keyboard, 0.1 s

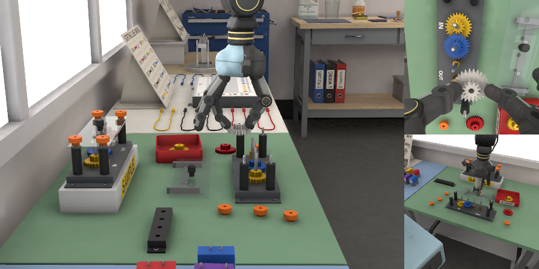R 83 327 1292, -2 100 -2, -100 -2 -1, 31, tips 0 -25 176, 30 94 177, 0 29 178, -30 96 176. Base. Camera 462, 0 27 96, 100 1 0

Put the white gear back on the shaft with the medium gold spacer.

> d10 s4 x15
